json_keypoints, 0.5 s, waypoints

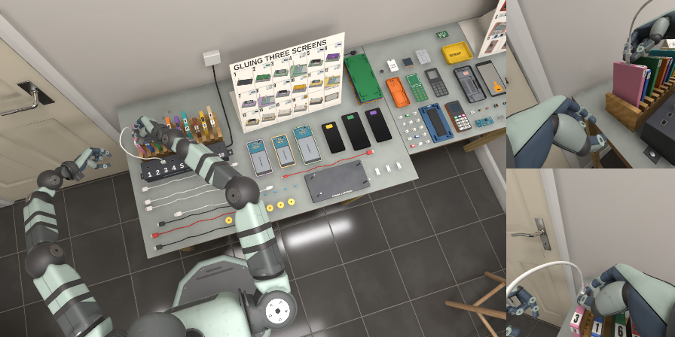R 705 76 179, 3 76 -64, 100 -8 -4, 0, tips 15 32 104, 14 50 105, 6 38 52, -9 36 47. L 669 208 95, -14 -65 -74, -98 21 0, 13, tips 12 -22 104, 13 -57 106, 5 -36 62, -8 -34 56. Base. Camera 200 -170 1253, 25 -9 -96, -28 -96 2
{"right": {"points": [700.6, -15.7, 255.9, 694.8, 76.9, 179.1, 714.7, 75.2, 178.2], "thumb": [14.6, 32.2, 103.8], "index": [13.9, 49.7, 105.0], "middle": [5.8, 38.1, 52.0], "ring": [-8.5, 35.9, 47.0]}, "left": {"points": [686.0, 286.3, 183.9, 653.5, 211.3, 94.6, 685.3, 204.6, 94.6], "thumb": [12.0, -21.6, 104.0], "index": [12.6, -57.2, 105.7], "middle": [5.2, -36.2, 62.4], "ring": [-8.1, -33.9, 55.8]}, "base": [0.0, 0.0, 0.000]}

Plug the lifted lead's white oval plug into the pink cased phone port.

{"right": {"points": [699.5, -14.4, 245.4, 692.6, 77.5, 167.9, 713.0, 75.8, 166.8], "thumb": [15.7, 64.2, 84.7], "index": [20.5, 15.5, 82.9]}, "left": {"points": [686.7, 286.6, 183.4, 654.2, 211.5, 94.1, 686.0, 204.8, 94.1], "thumb": [12.1, -21.6, 104.0], "index": [12.0, -56.7, 105.6], "middle": [5.1, -36.3, 62.7], "ring": [-8.1, -33.9, 55.0]}}
